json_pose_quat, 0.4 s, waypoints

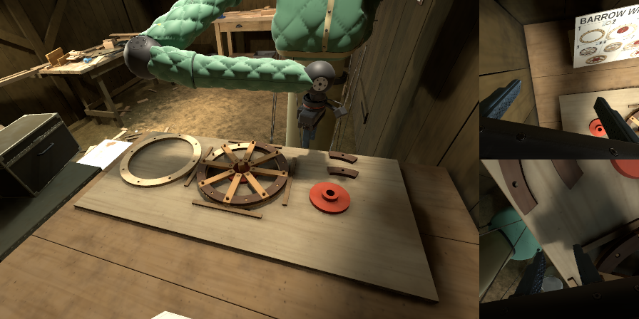R 452 69 78, 0 -1 -100, 98 -19 0, 42. L 948 376 430, 20 2 -98, -24 -97 -7, 110. Camera 1092 141 531, -68 -36 -64, -40 91 -9
{"right": {"position": [0.452, 0.069, 0.078], "rotation": [0.002, 0.770, 0.638, -0.002], "gripper": 0.042}, "left": {"position": [0.948, 0.376, 0.430], "rotation": [0.023, -0.987, 0.122, -0.099], "gripper": 0.110}}

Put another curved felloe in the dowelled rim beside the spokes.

{"right": {"position": [0.433, 0.178, 0.064], "rotation": [0.001, 0.747, 0.665, -0.002]}, "left": {"position": [0.947, 0.377, 0.431]}}
